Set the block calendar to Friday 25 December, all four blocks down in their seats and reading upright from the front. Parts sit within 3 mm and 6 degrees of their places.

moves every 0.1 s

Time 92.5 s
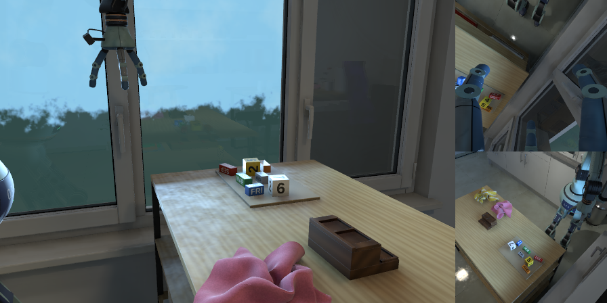C514 R425518516500600500461500592142t500418647i571541647m429541647e383408457

hold
B501498500
B504493500
B507486500
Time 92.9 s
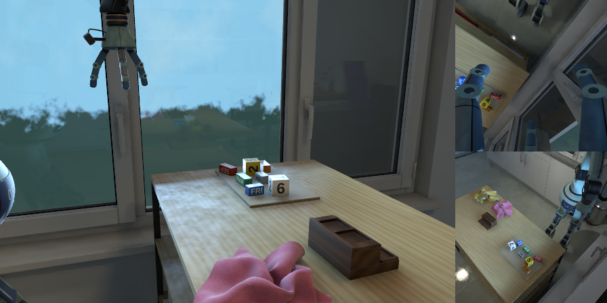C514 R427518515500600500461500592142t500418647i571541647m429541647e384408457

B511479500
B514474499
B516470499
B517467499
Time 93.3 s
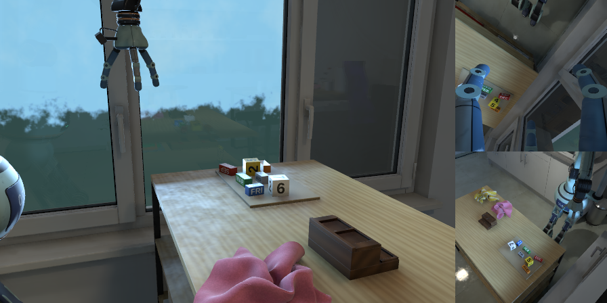C514 R438518507500600500461500592142t500418647i571541647m429541647e393408449

B517466499
B517467500
B516470500
B514473499
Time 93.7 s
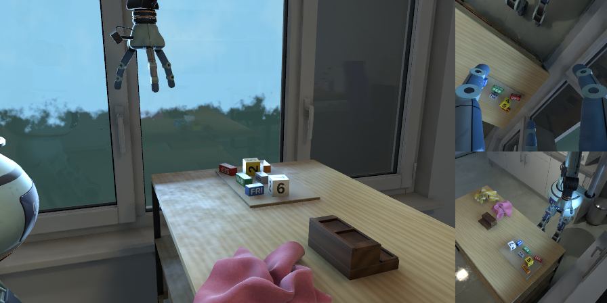C514 R450518496500600500461500592142t500418647i571541647m429541647e406408439

B511478499
B508484500
B505491500
hold
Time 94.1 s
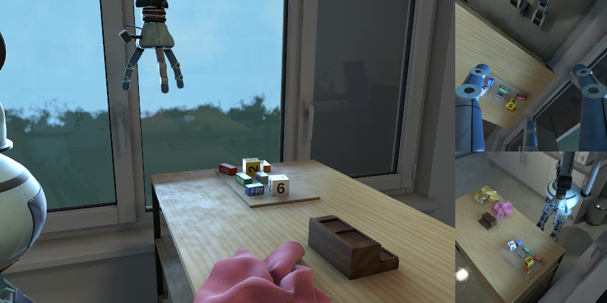C514 R456518492500600500461500592142t500418647i571541647m429541647e412408433

B500499500
hold
B501498500
B502496500
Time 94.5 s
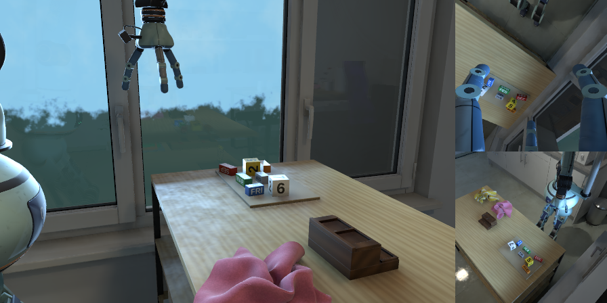C514 R455518491500600500461500592142t500418647i571541647m429541647e412408433

B503495500
B503495500
B503495500
B503494500
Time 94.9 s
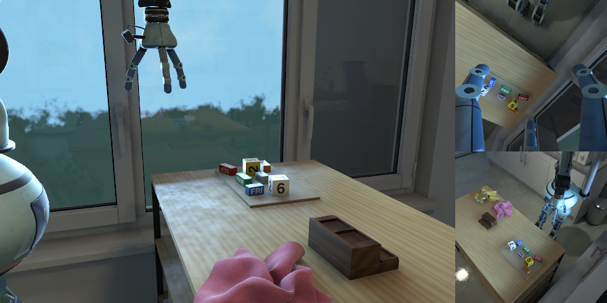C514 R458518490500600500461500592142t500418647i571541647m429541647e414408431

B503493500
B503493500
B504492500
B505492499
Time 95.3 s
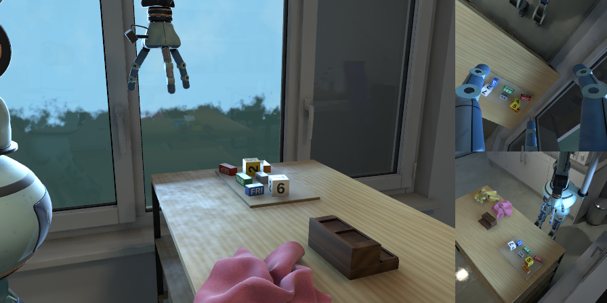C514 R460518488500600500461500592142t500418647i571541647m429541647e417408429

B505491499
B504491500
B504491500
B505491500
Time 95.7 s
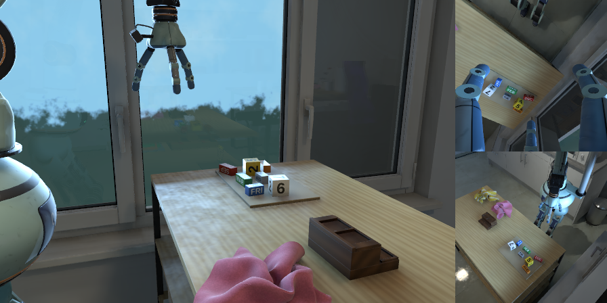C514 R464518484500600500461500592142t500418647i571541647m429541647e420408426

B505491500
B505490500
B505490500
B505490500
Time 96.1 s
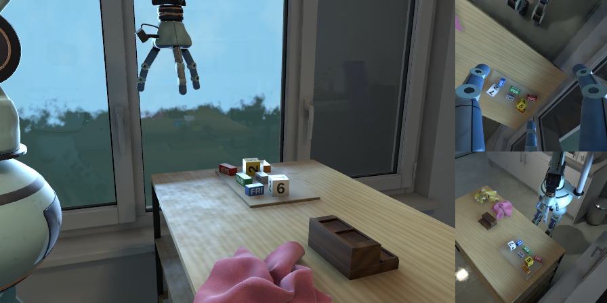C514 R468518481500600500461500592142t500418647i571541647m429541647e424408423

B505491500
B505491500
B504492500
B504492499
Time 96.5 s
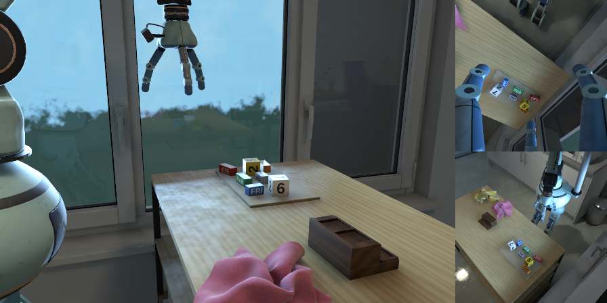C514 R471518479500600500461500592142t500418647i571541647m429541647e427408420

B504492499
B504492500
B504493500
B503494500
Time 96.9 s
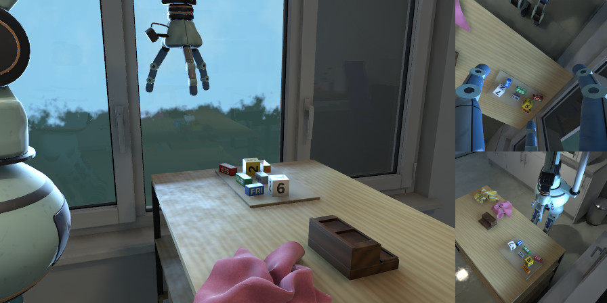C514 R474518476500600500462500592142t500418647i571541647m429541647e430408418

B503495500
B502496500
B502496500
B502496500
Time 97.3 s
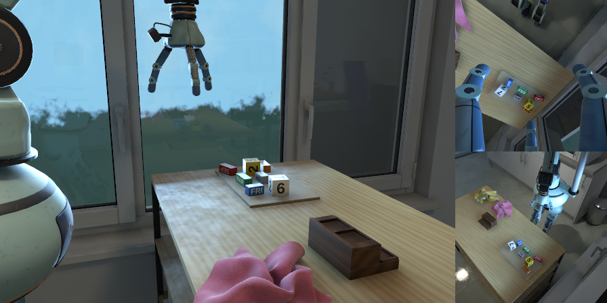C514 R475518475500600500462500592142t500418647i571541647m429541647e432408417

hold
B501499500
hold
hold
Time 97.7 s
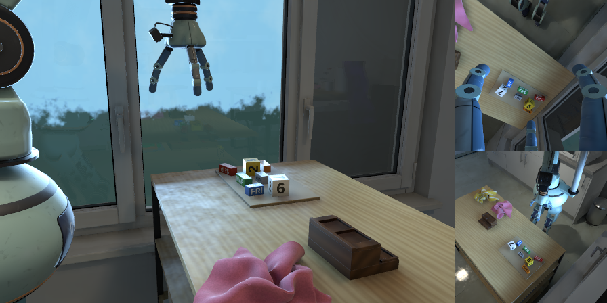C514 R476518475500600500462500592142t500418647i571541647m429541647e433408416

hold
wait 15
R501502503501502500500t500508500i493496500m507496500
R501504506502504499500t500512500i490494500m510494500
R502506507504506499500t500511500i490494500m510494500
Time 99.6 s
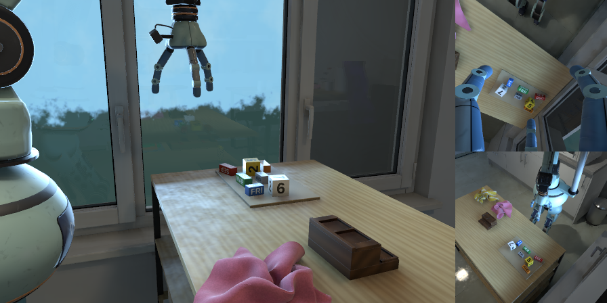C514 R476519476501600501464499593133t500425647i565537647m435537647e433408417

R502507509505507499500t500509499i491495499m509495499
R503508510506509498500t500506500i491495500m509495500
R503508511508511498500t500505500i490495500m510495500
R503508512509513498500t500505500i490494500m510495500
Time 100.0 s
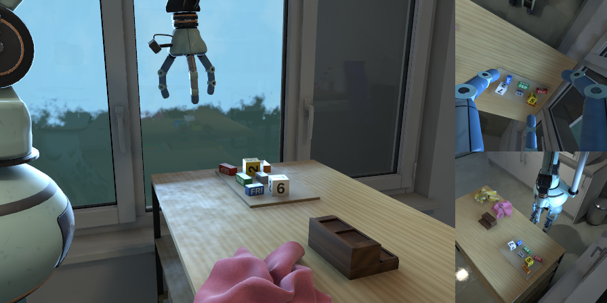C514 R478522481504599510477491597110t500435647i554531647m446531647e434409418

R504508511509514499500t500507500i496498500m504498500
R503509511509514499500t500508500i496498500m504498500
R503509511509515499500t500503500i499499500m501499500
R502509510509515499500t500499500i493496500m507496500
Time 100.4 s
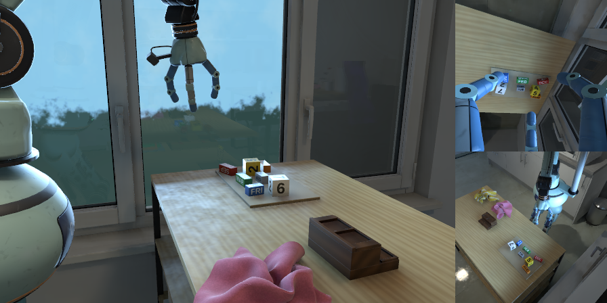C514 R479526486509597522498478598096t500443647i548528647m452528647e435409418

R502508510509514499500t500501500i499499500m501499500
R501509509509514500500
R501509508509514500500t500507500i496497500m504497500
R502509508510514500500t500504500i501501500m499500500
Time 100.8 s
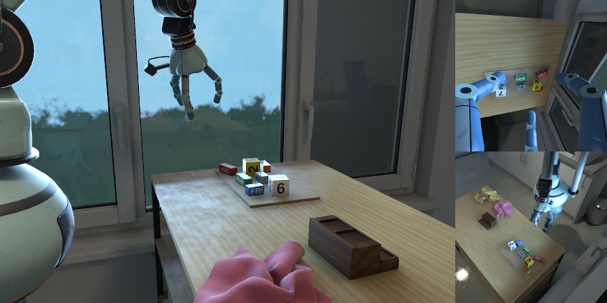C514 R480530490515594532519466592091t500444647i545526647m455526647e435410420

R502508508510514500500t500504500i496498500m504497500
R502508508509514501500t500499500i503502500m497502500
R501509509509514501500t500499500
R502509509509514501500t500499500
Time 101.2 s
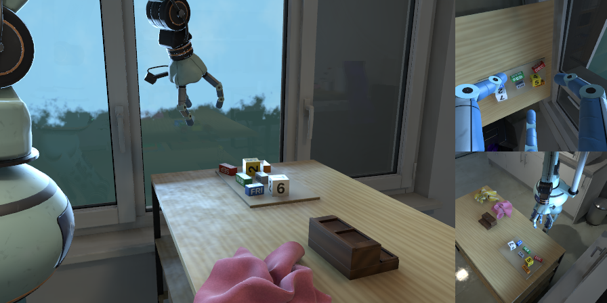C514 R481534494522589541538454580089t500446647i545526647m455526647e437411422

R503509508509514501500
R502509508510514501500
R502508509510514501500
R502508508510513502500
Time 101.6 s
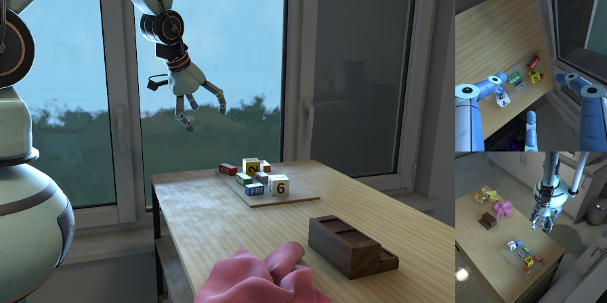C514 R483537498530583547554444563091t500446647i546527647m454527647e439413427

R502509508510513502500
R502509509511513501500
R502510508511513501500
R502511508510513501500
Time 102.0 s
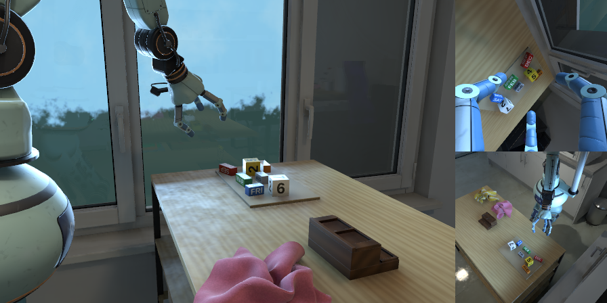C514 R484541502538576553566438541091t500446647i546527647m454527647e441417433

R503511509510513501500
R503511509511513501500
R502511508512513501500
R502511508512512501500
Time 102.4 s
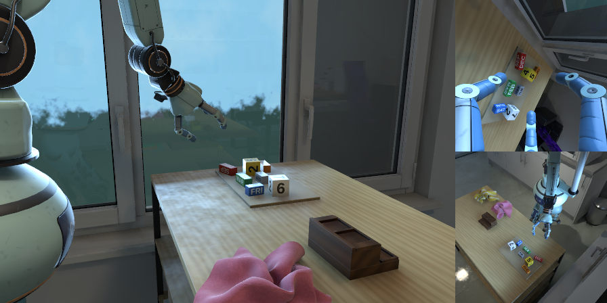C514 R486546506548568556573434517091t500446647i546527647m454527647e444423441

R502511509512511501500
R503512509512512501500
R503513508513512501500
R503514509513511500500
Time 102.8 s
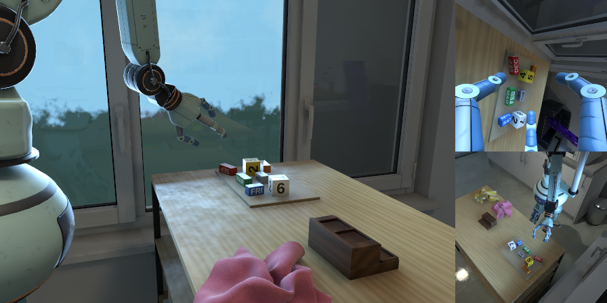C514 R487551509557558558575435491091t500446647i546527647m454527647e446431450

R503515510513510499500
R504515511514510499500
R504516511514510499500
R504517510514509499500
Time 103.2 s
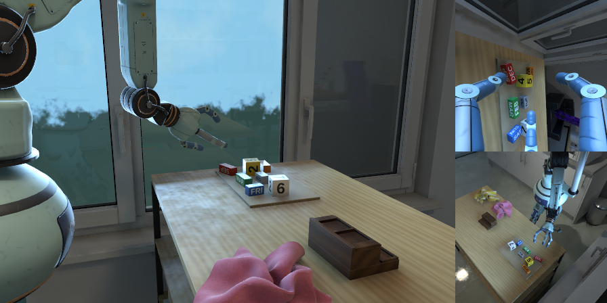C514 R489557514567546559571438467091t500446647i546527647m454527647e447443461

R504518510515508499500
R504518510514507498500
R504517510513506498500
R504516509512505498500
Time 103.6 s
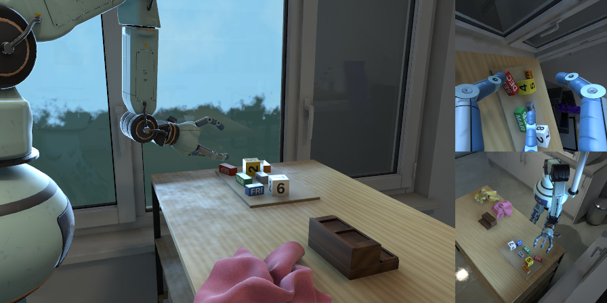C514 R491564519574532559566446447091t500446647i546527647m454527647e448458471

R504514508510504498500
R503510506507503498500
R502507504505502499500
R500504502
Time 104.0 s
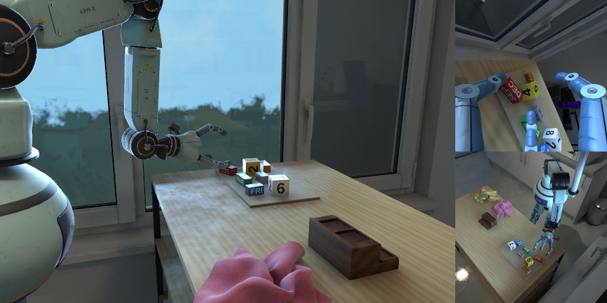C514 R493569521578523559562451438091t500446647i546527647m454527647e448468475

hold
R500500500
hold
Rt500504500i497498500m503498500
R501500501i496497500m504497500
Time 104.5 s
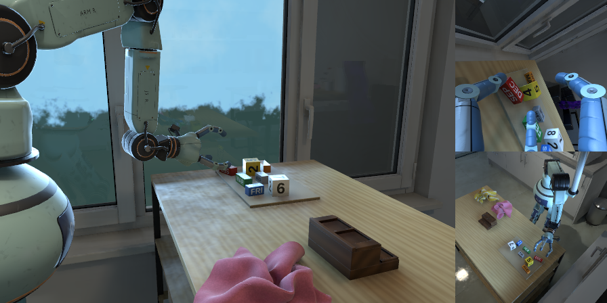C514 R493569521578523559561452438088t500448647i545526647m455526647e448468475

R502501502i497498500m503498500
R504503503t500504500i495497500m505497500
R505504503500500499500t500501500i500500499m500500499
R506505504i501501500m500501500
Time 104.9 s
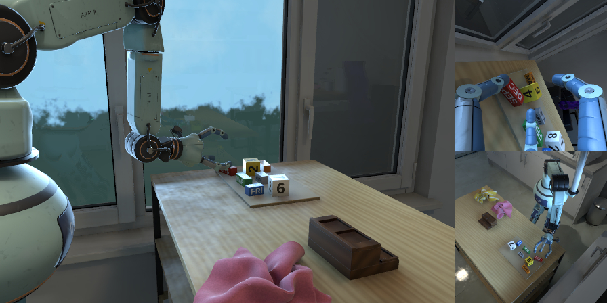C514 R495570523578522559561451438080t500451647i542524647m458524647e449470475

R507506505t500498500i502501500m498501500
R508507505t500499500
R507509505
R506509505
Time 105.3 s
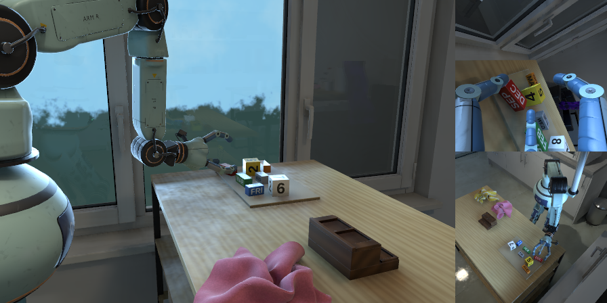C514 R498574525578522559561451438083t500450647i543525647m457525647e451473475

R505509504500499500500
R503508503
R502507502
R501505501
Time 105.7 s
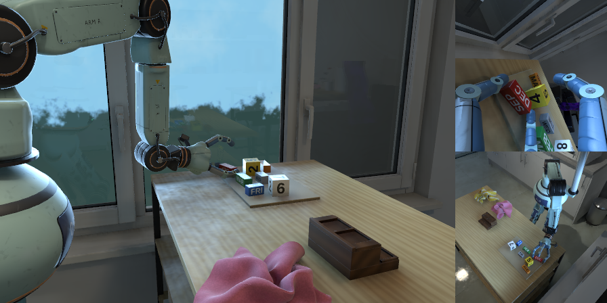C514 R499577526577522559561451438083t500450647i543525647m457525647e452477476

R501504500
hold
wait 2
Rt500510500m507496500
hold
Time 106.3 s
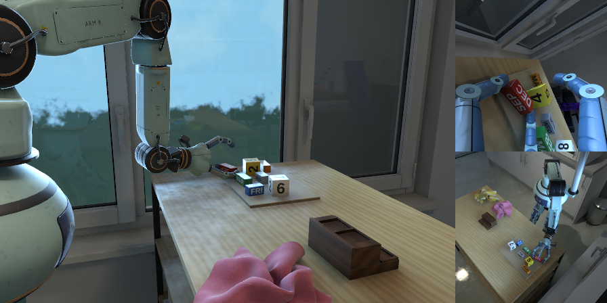C514 R499578526577522559561451438082t500452647i543525647m457524647e452478476

Rt500509500
Rt500507500m506497500
Rt500510499m506496499
Rt500511498m507495499
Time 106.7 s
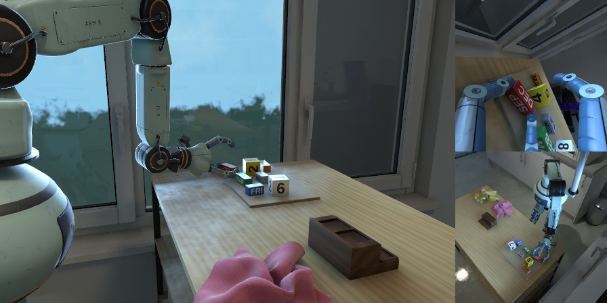C514 R499578526577522559561451438073t500461647i543525647m462524647e452478476

Rt500512497m506493499
Rm504491499
hold
hold
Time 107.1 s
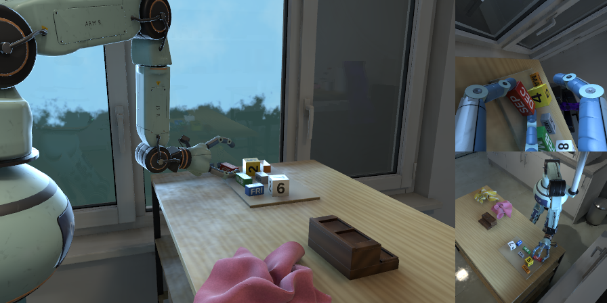C514 R499578526577522559561451438073t500464646i543525647m460525647e452478476

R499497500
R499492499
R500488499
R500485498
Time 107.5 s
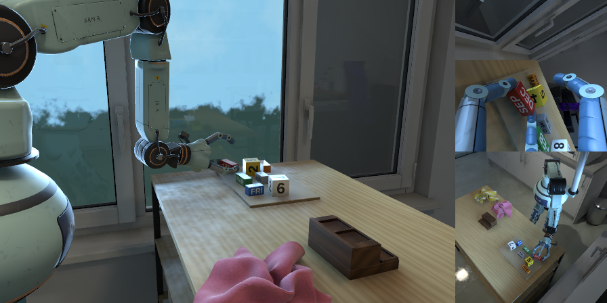C514 R499574526577522560561451438073t500464646i543525647m459525647e452475475

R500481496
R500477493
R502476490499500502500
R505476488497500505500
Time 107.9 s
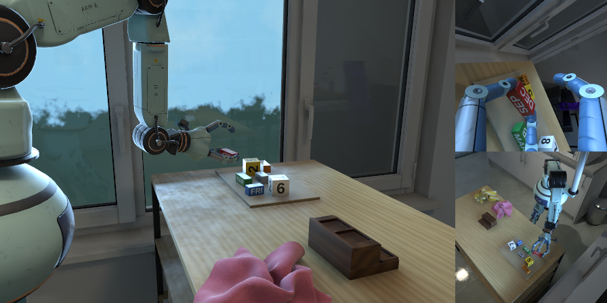C514 R500564522577524559563452439073t500464646i543525647m459525647e452465472

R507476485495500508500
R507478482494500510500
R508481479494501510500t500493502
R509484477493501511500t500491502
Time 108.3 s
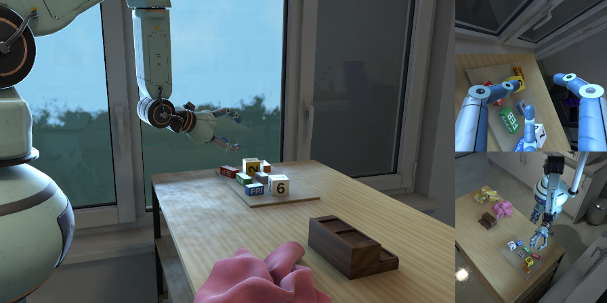C514 R503556514572540556569456442064t500468646i543525647m466516646e453448462

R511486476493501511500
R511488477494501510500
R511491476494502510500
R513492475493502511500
